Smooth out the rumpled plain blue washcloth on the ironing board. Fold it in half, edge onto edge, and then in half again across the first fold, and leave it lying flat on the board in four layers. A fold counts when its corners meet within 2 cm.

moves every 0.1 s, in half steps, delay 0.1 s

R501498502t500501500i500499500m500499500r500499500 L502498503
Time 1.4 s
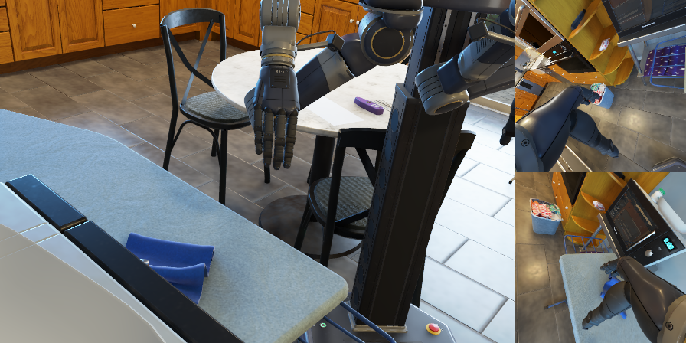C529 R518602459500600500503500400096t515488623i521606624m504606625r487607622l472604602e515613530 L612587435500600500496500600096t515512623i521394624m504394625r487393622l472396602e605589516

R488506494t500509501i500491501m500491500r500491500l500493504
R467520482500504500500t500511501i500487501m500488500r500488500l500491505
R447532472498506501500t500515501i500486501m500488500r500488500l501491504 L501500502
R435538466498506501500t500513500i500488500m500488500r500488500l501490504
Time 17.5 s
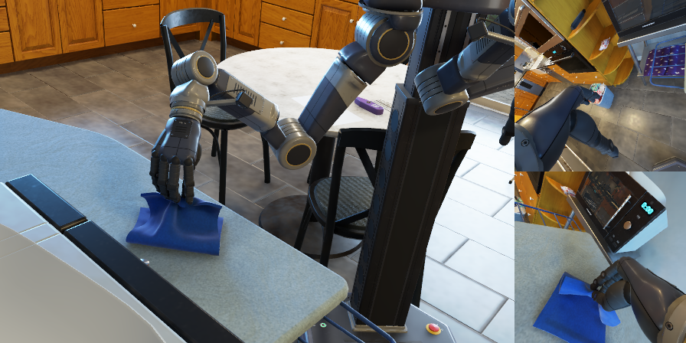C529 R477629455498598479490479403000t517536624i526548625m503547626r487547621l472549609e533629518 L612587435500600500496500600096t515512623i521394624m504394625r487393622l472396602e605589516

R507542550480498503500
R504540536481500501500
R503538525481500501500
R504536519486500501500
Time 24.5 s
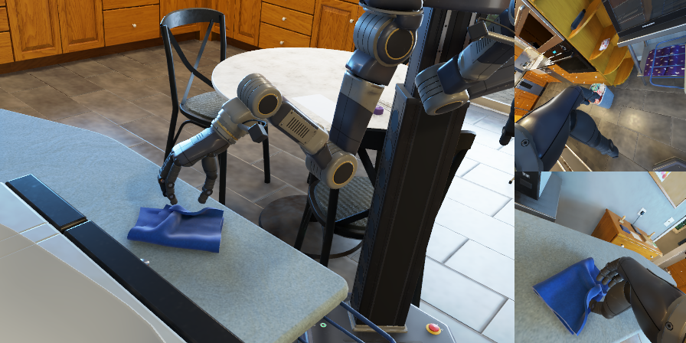C529 R477635464491599492403490478041t515519624i521574625m504574625r487575622l472577609e552637513 L612587435500600500496500600096t515512623i521394624m504394625r487393622l472396602e605589516

R502500496508534491500
R499500496507532492500
R499498496505530494500
R502498499504524495500
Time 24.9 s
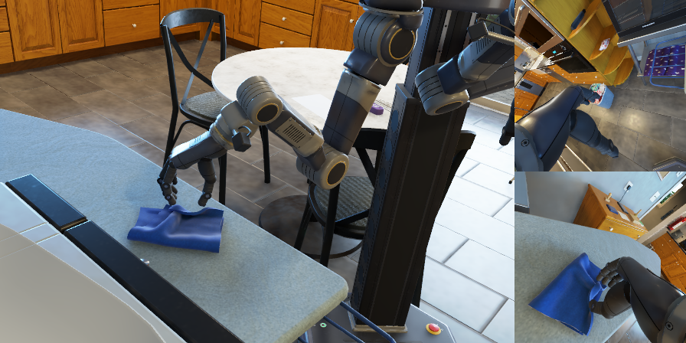C529 R476635463496600499400496503041t515519624i521574625m504574625r487575622l472577609e546634508 L612587435500600500496500600096t515512623i521394624m504394625r487393622l472396602e605589516

R502500499502516496500
R501498502
hold
R502498503500500500500
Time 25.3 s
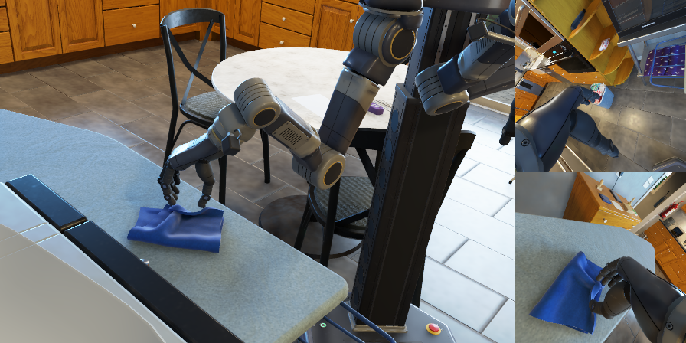C529 R477635462498600500401498510041t515519624i521574625m504574625r487575622l472577609e544633506 L612587435500600500496500600096t515512623i521394624m504394625r487393622l472396602e605589516

hold
R500500503t500496500i500504500m500504500r500504500l500504500
R492510506t500492500i500509500m500509500r500508500l500509500
R488522511m500508500r500508500l500508500
R493526510l500504500
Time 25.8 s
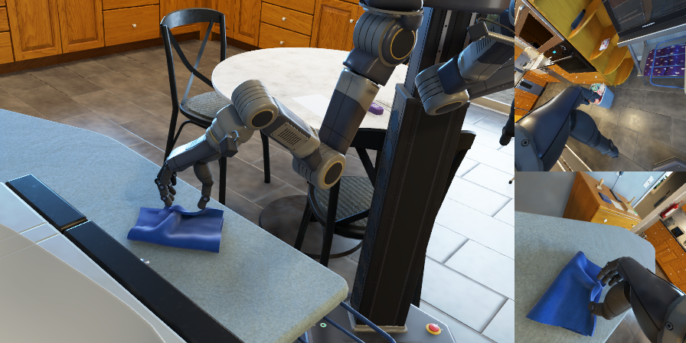C529 R475638463498600500401498510054t515513624i521581625m504582625r487582622l472585609e545634507 L612587435500600500496500600096t515512623i521394624m504394625r487393622l472396602e605589516

R496526505
R500526503
R502524503t500497500i500503500m500503500r500503500l501501500
R501514502500500500500
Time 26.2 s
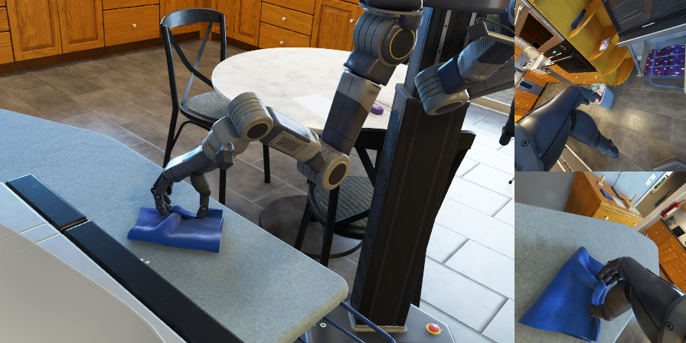C529 R474644464498600500401498510058t515511624i521583625m504583625r487584622l472585609e548635509 L612587435500600500496500600096t515512623i521394624m504394625r487393622l472396602e605589516

Rt500497500i500503500m500503500r500503500l500503500
R498498501t500495500i500503500m500503500r500503500l500504500
R497498502t501495500i500503500m500504500r500503500l500504499
Rt501492500i500504500m500505500r500504500l500504499
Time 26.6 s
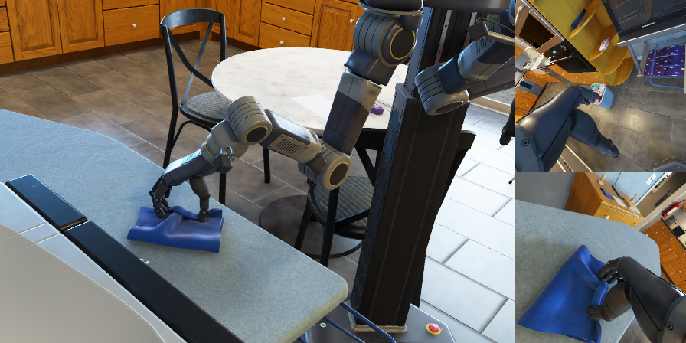C529 R473645464498600500400498510066t515506624i521587625m504587625r487588622l472590609e548635509 L612587435500600500496500600096t515512623i521394624m504394625r487393622l472396602e605589516

R500498503i500504500
R498498501t500492499i500505500m500505500r500505500l500504499
R498498501t500493499i500505500m500504500r500504500l500503499
R498498501t500492499i500505500m500505500r500505500l500504498
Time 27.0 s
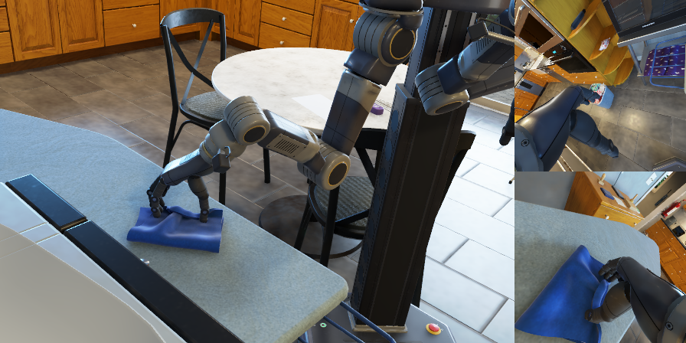C529 R473645464498600500400498510081t515497624i521593625m504593625r487594622l472594607e548635509 L612587435500600500496500600096t515512623i521394624m504394625r487393622l472396602e605589516

R497498502t500497500i500504500m500504500r500504500
Ri500504500m500505500r500504500l500504498
R500498503t500500501i500504500m500504500r500504500l499505498
R498498504t500498501i500504500m500505500r500504500l499506497
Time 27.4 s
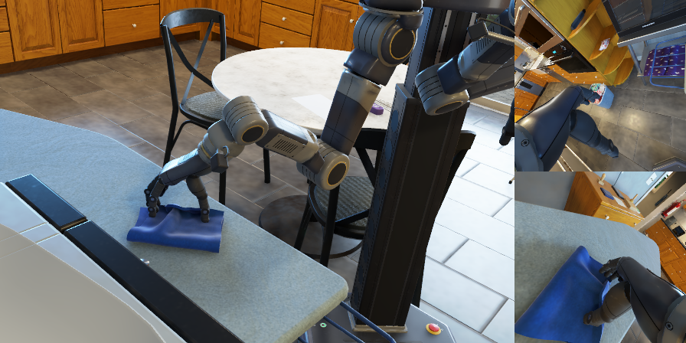C529 R472645464498600500400498510088t515494624i521598625m504597625r487598622l473596607e547635508 L612587435500600500496500600096t515512623i521394624m504394625r487393622l472396602e605589516

R497498502i500503500r500503500
Rt500497499i500503500m500505500r500504500l500505498
R498500501t500497499i500504499m500505500r500505500l500506497
Rt500496499i500504499m500505500r500505500l499506497
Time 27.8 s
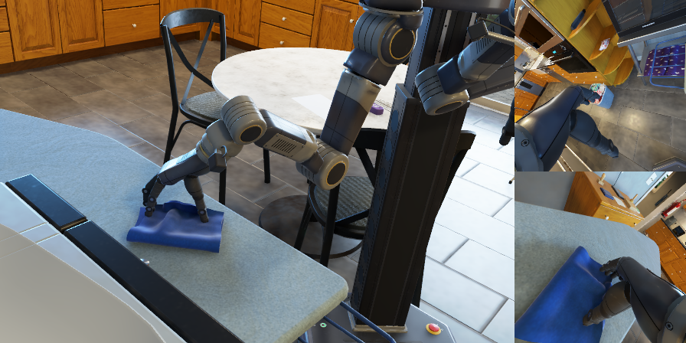C529 R471645464498600500400498510096t515491624i521603625m504603625r487603622l472601604e547635508 L612587435500600500496500600096t515512623i521394624m504394625r487393622l472396602e605589516

R498498504
Rt500498500m500503500
R501496502
R501482502m500501500
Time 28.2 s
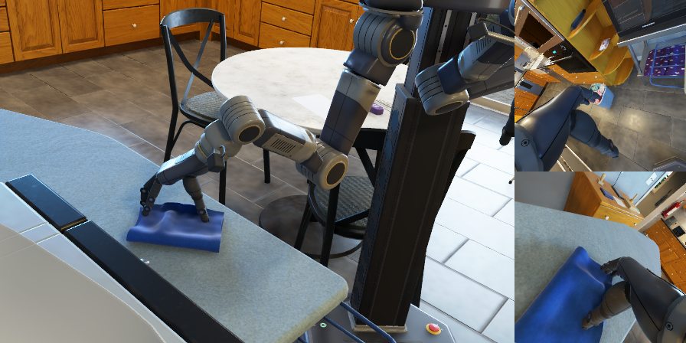C529 R471645464498600500400498510096t515488623i521605624m504606625r487606622l472604603e547635508 L612587435500600500496500600096t515512623i521394624m504394625r487393622l472396602e605589516

R501468502e480492497
R504466502m500499500
R502472503
R501484502
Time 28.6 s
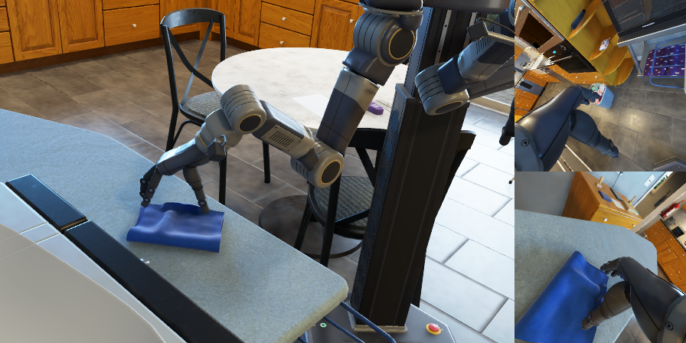C529 R471638464498600500400498510096t515488623i521605624m504606625r487606622l472604603e543633507 L612587435500600500496500600096t515512623i521394624m504394625r487393622l472396602e605589516

hold
hold
hold
R504504502t500504501i500496501m500495500r500496500l501497502
R503512500
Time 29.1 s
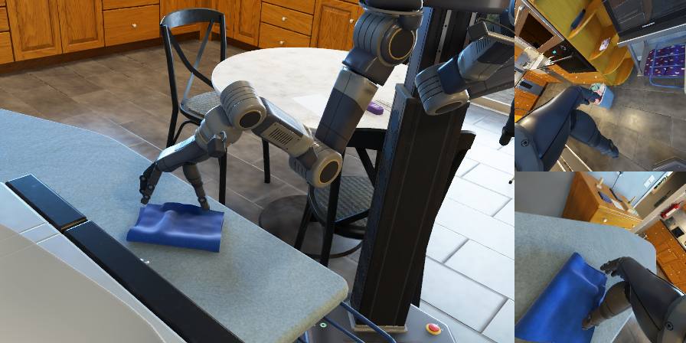C529 R471638464498600500400498510096t515489623i521604625m504605625r487605622l472603603e543633507 L612587435500600500496500600096t515512623i521394624m504394625r487393622l472396602e605589516

R503514500501500502500t500507501i500493501m500495500r500496500
R503514500t500506500i500494500m500495500r500496500l500498501
R501514502t500503501i500499500m500499500r500495500l500496502
R502514503498500501500t500510501i500496500m500497500
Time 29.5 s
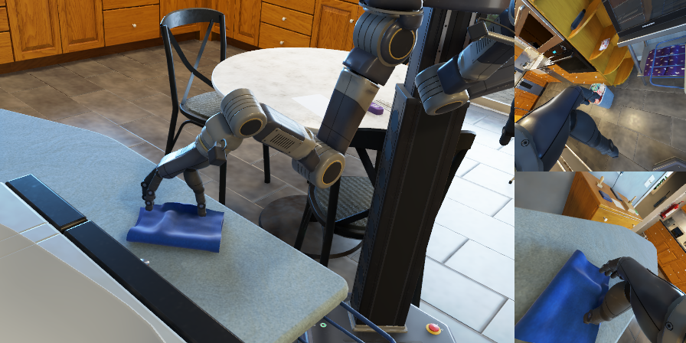C529 R471642464498600501400498510087t515496624i521597626m504598625r487599622l472600605e545634508 L612587435500600500496500600096t515512623i521394624m504394625r487393622l472396602e605589516

R502514503t500503500i500499500m500499500
R501512502t500498499i500501500m500499500r500501500l500501500
R504508502m500501500
R506502501t500493500i500504500m500503500r500503500l500503499
